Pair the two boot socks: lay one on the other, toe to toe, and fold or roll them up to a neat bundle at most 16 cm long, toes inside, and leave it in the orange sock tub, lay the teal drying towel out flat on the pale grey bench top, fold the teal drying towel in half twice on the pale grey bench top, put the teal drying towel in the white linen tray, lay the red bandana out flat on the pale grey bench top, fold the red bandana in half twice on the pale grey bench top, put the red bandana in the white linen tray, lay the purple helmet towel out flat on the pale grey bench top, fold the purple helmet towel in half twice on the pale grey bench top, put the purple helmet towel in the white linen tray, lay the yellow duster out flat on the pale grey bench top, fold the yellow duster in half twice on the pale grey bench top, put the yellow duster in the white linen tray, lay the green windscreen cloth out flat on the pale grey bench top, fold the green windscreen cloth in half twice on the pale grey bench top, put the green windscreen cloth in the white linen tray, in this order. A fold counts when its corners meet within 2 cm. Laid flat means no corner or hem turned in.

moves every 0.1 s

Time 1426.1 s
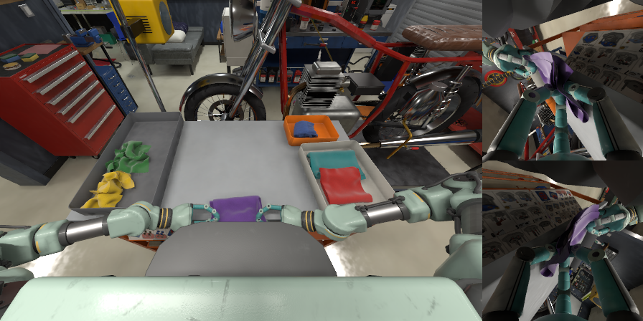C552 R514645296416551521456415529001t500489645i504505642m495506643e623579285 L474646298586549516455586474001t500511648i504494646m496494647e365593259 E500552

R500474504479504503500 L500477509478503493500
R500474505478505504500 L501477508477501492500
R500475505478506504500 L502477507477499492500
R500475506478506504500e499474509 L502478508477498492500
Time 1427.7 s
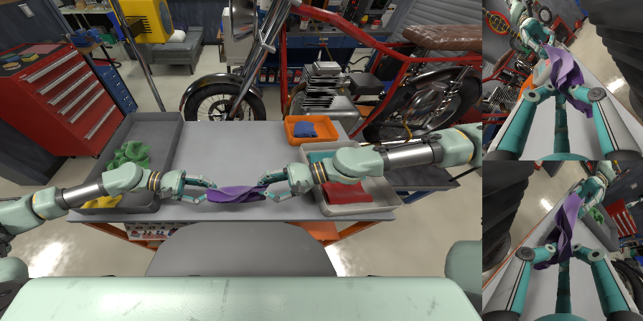C552 R514611310413550502490478597001t500489645i504505642m495506643e622545293 L474616311597524497490525404001t500511648i504494646m496494646e365585269 E500552

R501467518482510499500 L501467514479490499500
R500465517483509499500 L500465512480491499500
R500462513486507500500 L500464510484493499500
R500460509490504500500e502480493 L499462507490496500500
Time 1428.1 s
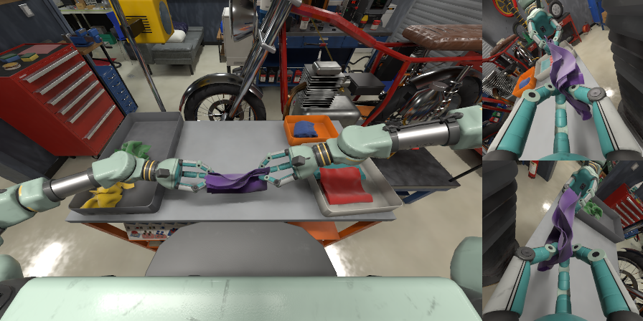C552 R514599316414551501499496600001t500489645i504505642m495506643e621536292 L474605316597524501500504400001t500511648i504494646m497494646e364580271 E500552

R501464504e503484492 L500465505494498500500
R501471501497501500500e503489493 L501471502
R501482499e502494496 L501482500
R500490499e500498498
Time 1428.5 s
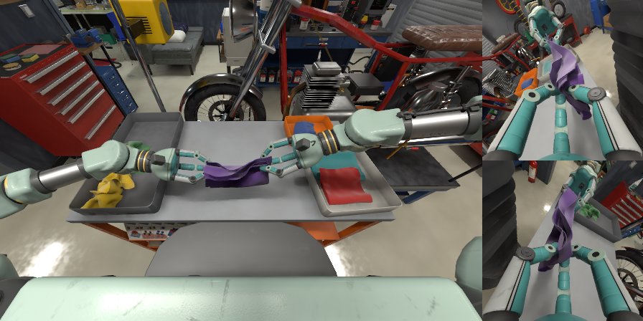C552 R514591317414551500500500600001t500489645i504505642m495506643e622531290 L474597317597524501501501400001t500511648i504494646m497494646e363575272 E500552

hold
hold
hold
hold
hold
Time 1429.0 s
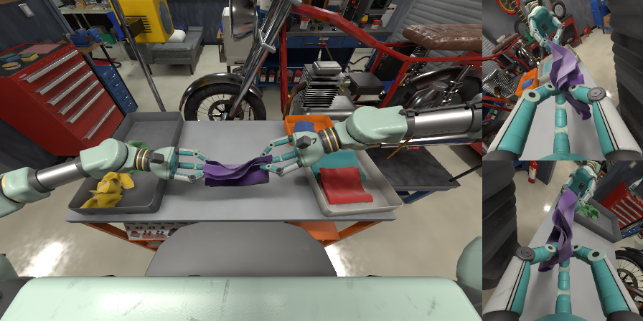C552 R514590317414551500500500600001t500489645i504505642m495506643e622530289 L474596317597524501501501400001t500511648i504494646m497494646e362574272 E500552

B500497500
B500489500
B499477500
R505499499 L505498499 B499465500
